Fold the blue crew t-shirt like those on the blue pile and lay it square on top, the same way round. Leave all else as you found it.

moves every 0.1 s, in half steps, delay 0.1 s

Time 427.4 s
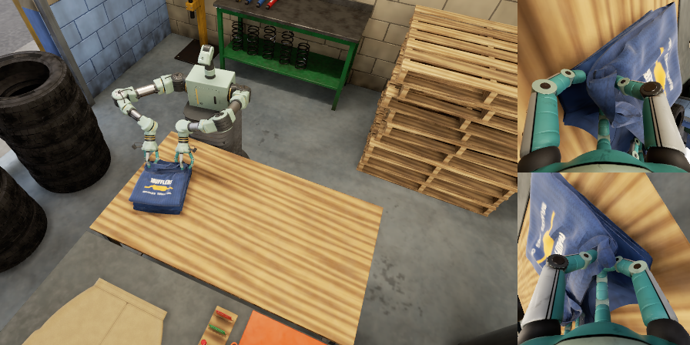C553 R355881544498576436503565576006t500482645i498506639m491502644e306825630 L404880542497576436497436424049t500521647i534481647m468481647e466804563

Li501499501
Li500499501
Li498500501
Rt500518491i489487490m527488480 Li497500501
Rt500497502i517503506m494507501 Li496501500
Ri516502505m491509501 Li496500500
Rt500498501i516502504m490508501 Li497500499
Ri515505503m487507502 Li500500498
Ri515507502m486508501 Li503499498
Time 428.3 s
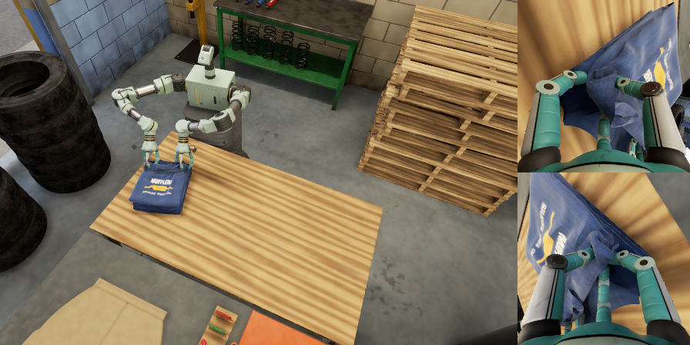C553 R355881544498577436503564577026t500478647i515510645m481512646e306825630 L404880542497576436497436424046t500521647i529482646m468481647e466804563

Ri515507502m487507501 Li503499500
Ri513506501
Li501500501
Rm494503500
Ri502502500m493504500
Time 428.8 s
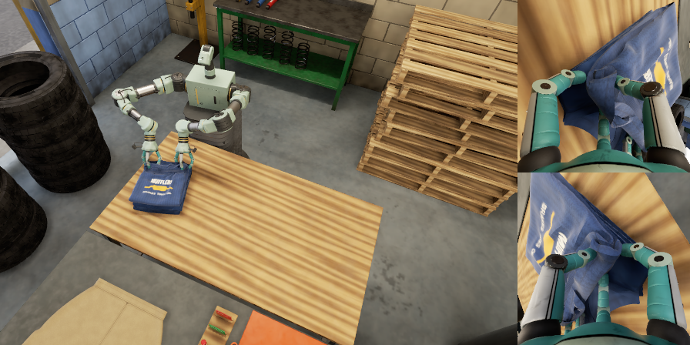C553 R355881544498577436503564576046t500479647i532518647m469518646e306824630 L404880542497576436497436424048t500521647i532481646m468481647e466804563

Rm493505500
Rm495505501
Rm498504501
Rm502503502
Rm505502502
Rm508501501
Rm509500500
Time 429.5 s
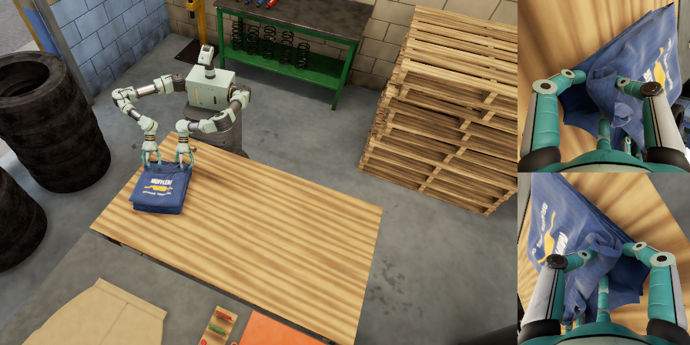C553 R355880544498577436503564576050t500479647i533519647m466520648e306824630 L404880542497576436497436424048t500521647i533481646m468481647e466804563

Rm509499498
Rm505499497
Rm498499497
Rm494500499
R503496503504502501500i501500501m494501501 L503496503504500499500
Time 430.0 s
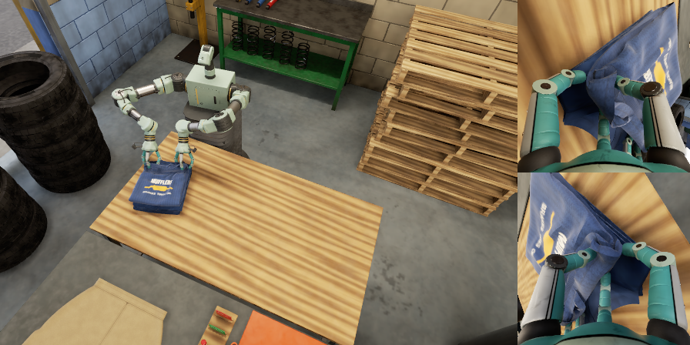C553 R355881544498577436503564577045t500479647i532519646m472518645e306824630 L404880542497576436497436424048t500521647i533481646m468481647e466804563

R502494506508502500500m496501502 L502494506510500499500
R503492510515502500500 L501492510515500500500
R504490511518502498500 L502490512516502499500
R505490515518502498500i500501500 L503492516518502498500
R505492522518500498500 L503494518518502498500
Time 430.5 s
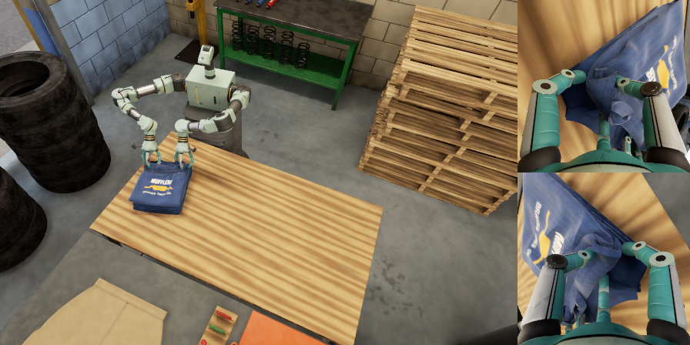C553 R355880545497581442504558581049t500479647i533519647m468519647e307822628 L403880543497581441496441419048t500521647i533481646m467481647e468804562

R503494524519500500500 L505496522519500500500
R504494526521500500500 L503496524519500500500
R504496526521502500500 L503496524521500500500
R504496526520502498500 L503496524520502498500
R504496526518500498500 L503496524520502498500
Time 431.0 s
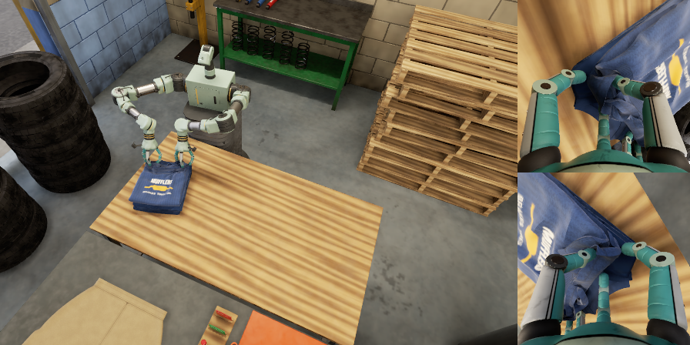C553 R355880550497588453505547588049t500479647i533519647m468519647e308818628 L404880547498588453496453412048t500521647i533481646m467481647e471805562

R504496526518500498500 L505496524518500498500
R505496522515500500500 L503496518515500500500
R501498496496500501500 L503498495496500501500
R501498489 L501498491
R501498489490500501500
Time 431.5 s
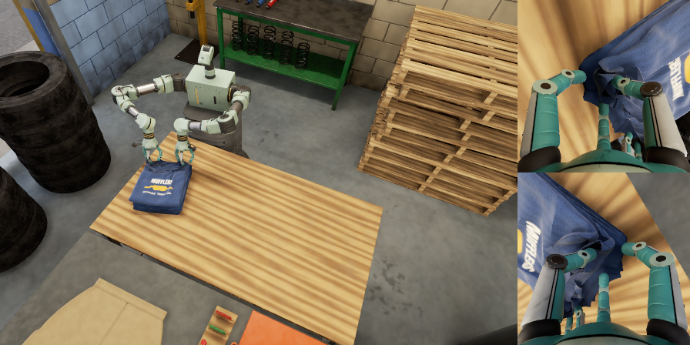C553 R355880553498591460505540591049t500479647i533519647m468519647e308818627 L404880550498591460495460409048t500521647i533481646m467481647e471805561

hold
hold
hold
R503498510508500500500 L505498509506500500500
R504500520516502499500 L505500517515500500500
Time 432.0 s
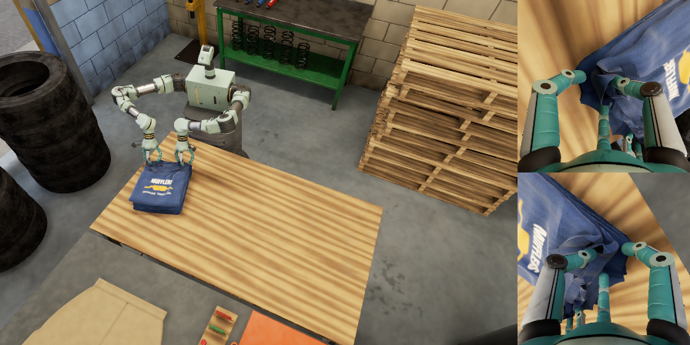C553 R355880552498591458505543590049t500479647i533519647m468519647e308818627 L404879549498591458495458410048t500521647i533481646m467481647e471805561

R504500528523502499500 L505500524520500498500
R506500532523502499500 L506502525525502499500
R506500532520500498500 L506500527521502500500
R506500532516500499500 L507502529516500499500
R506500532513500500500 L506502532512500498500
